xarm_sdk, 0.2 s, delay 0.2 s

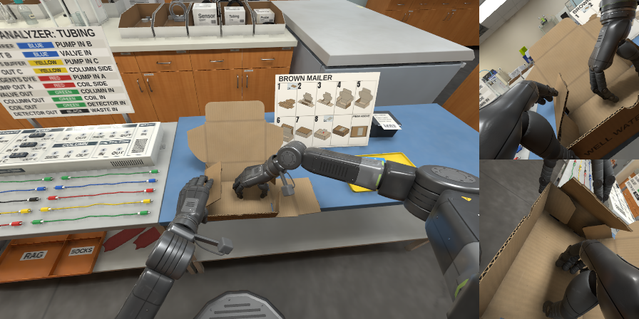R 445 -62 817, 1 1 -100, 10 99 1, 59, tips 14 8 124, 21 81 125, 4 82 125, -12 83 122, -27 86 109. L 392 79 882, 50 -8 -86, -85 12 -50, 96, tips 15 12 123, 21 -108 123, 4 -107 126, -13 -107 121, -28 -104 102. Base. Head -3 46. Camera 83 -4 1399, 67 -3 -74, -5 -100 0
right.set_servo_cartesian([445.3, -62.4, 817.0, 179.5, 0.4, 174.2])
right.set_gripper_position(521)
right.move_thumb(13.7, 7.8, 124.0)
right.move_index(20.9, 80.9, 125.1)
right.move_middle(4.4, 82.3, 124.7)
right.move_ring(-12.4, 83.4, 121.7)
right.move_little(-27.1, 85.5, 108.9)
left.set_servo_cartesian([392.4, 78.7, 881.9, -149.7, -0.2, -98.3])
left.set_gripper_position(850)
left.move_thumb(14.6, 12.4, 122.6)
left.move_index(21.3, -107.7, 123.5)
left.move_middle(3.7, -106.8, 125.6)
left.move_ring(-12.8, -107.2, 121.3)
left.move_little(-28.1, -104.4, 102.2)
base.move(0.0, 0.0, 0.0)
head.move(-2.8, 45.9)

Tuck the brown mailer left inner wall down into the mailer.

right.set_servo_cartesian([442.6, -64.2, 804.7, 179.0, 0.0, 174.3])
right.set_gripper_position(500)
right.move_thumb(14.7, 10.9, 123.9)
right.move_index(20.9, 82.0, 125.3)
right.move_middle(4.4, 82.5, 124.8)
right.move_ring(-12.4, 83.2, 121.7)
right.move_little(-27.2, 85.5, 108.9)
left.set_servo_cartesian([391.7, 81.3, 883.2, -149.8, 0.0, -95.4])
left.move_thumb(15.0, 11.7, 123.1)
left.move_index(21.3, -105.2, 124.5)
left.move_middle(3.7, -107.1, 124.7)
left.move_ring(-12.9, -107.1, 121.3)
head.move(-3.0, 45.8)
